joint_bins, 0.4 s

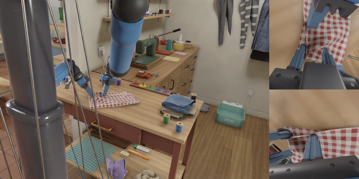R joints -37 34 51 15 -89 161, 472 150 845, -21 17 -96, 79 -55 -27, 0. L joints 19 -12 108 36 -89 -58, 406 193 852, 28 -52 -81, -67 -71 22, 46. Torso joints 738. Base. Camera -492 -530 1419, 82 40 -42, 46 -88 7

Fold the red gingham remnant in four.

127 129 119 128 136 127 0 128 128 128 128 128 128 125 128 128 128 128
